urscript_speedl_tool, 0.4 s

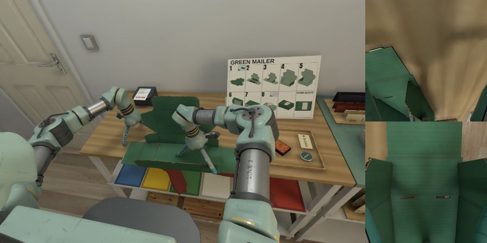R 19 688 495, 26 96 -8, -62 10 -78, 142, tips 0 -109 127, 105 60 118, -105 62 117. L -278 680 656, 23 97 -4, -11 6 99, 142, tips 0 108 128, 94 -54 130, -95 -55 129. Base. Camera 1506, -8 69 72, 99 11 0

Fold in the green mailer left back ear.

speedl(in_tool([0.003, 0.006, 0.005, 0.03, -0.07, 0.05]), a=5) # right
rq_move(1) # right
set_thumb([0.000, 0.000, 0.000]) # right
set_index([0.002, 0.002, 0.000]) # right
set_middle([0.000, 0.000, 0.000]) # right
speedl(in_tool([0.006, 0.011, 0.001, 0.01, -0.02, -0.04]), a=5) # left
rq_move(0) # left
set_thumb([0.000, 0.000, 0.000]) # left
set_index([0.000, 0.000, 0.000]) # left
set_middle([0.000, 0.000, 0.000]) # left
set_base([0.000, 0.000, 0.000])
